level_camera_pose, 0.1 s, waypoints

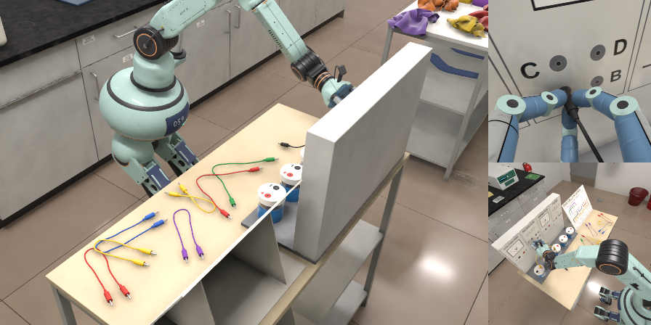R 355 768 1219, 59 22 -78, -72 59 -38, 7, tips 0 -12 144, 10 6 144, -10 6 144. Base. Camera 984, 1 61 79, 100 -2 0
R589692555559522422428559462007t500500500i500500500m500500500 B500500500

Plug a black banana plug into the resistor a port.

R590692554558521422428559463003t500516491i480488486m520488485
